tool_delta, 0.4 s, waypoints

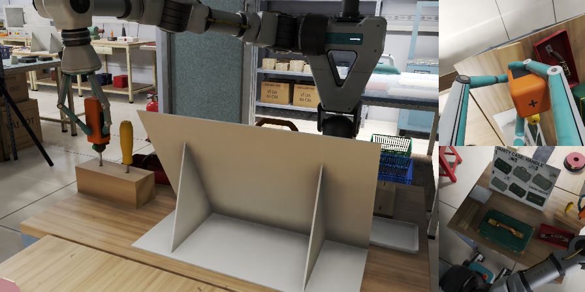R -292 279 909, 7 100 6, 96 -8 26, 30, tips 0 -9 195, 24 -16 193, -3 26 195. Camera 1222, 0 32 95, 100 -1 0

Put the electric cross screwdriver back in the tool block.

R500500511500500500486t500516493i468512493m515466488
